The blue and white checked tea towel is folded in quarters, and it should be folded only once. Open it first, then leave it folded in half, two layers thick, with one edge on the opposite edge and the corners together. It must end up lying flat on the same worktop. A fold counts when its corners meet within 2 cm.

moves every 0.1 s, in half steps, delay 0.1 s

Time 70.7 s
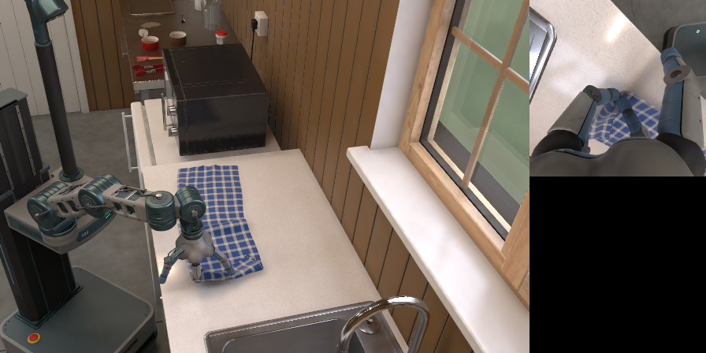C538 R465802511504600497484503599000t500491658i597500656m500510658r402500656e400749532

hold
hold
hold
hold
Re490504506
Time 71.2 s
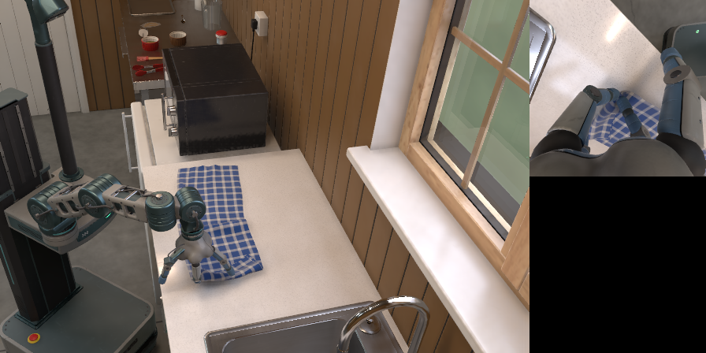C538 R465802511504600497484503599000t500491658i597500656m500510658r402500656e400749532

hold
Re485506510
hold
Re489512511
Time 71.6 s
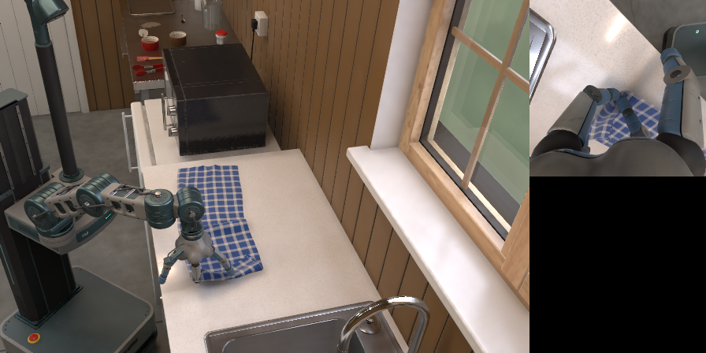C538 R465802511504600497484503599000t500491658i597500656m500510658r402500656e398749534

Re492516512
Re493526516
Re495538521
R499500498
